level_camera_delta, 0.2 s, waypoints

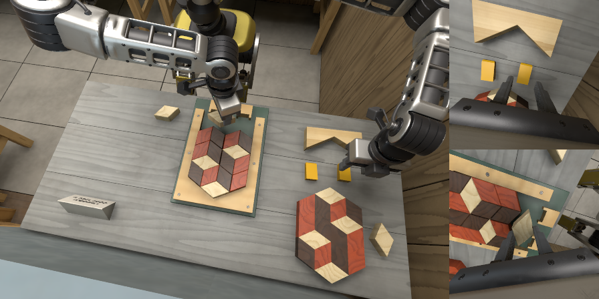R -15 552 308, 0 100 0, -34 0 94, 37. L 316 577 162, 0 100 0, 98 0 -18, 44. Base. Camera 641, -2 94 35, 100 2 0

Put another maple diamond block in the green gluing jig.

R501503501500500499490 L500500501 B500500500
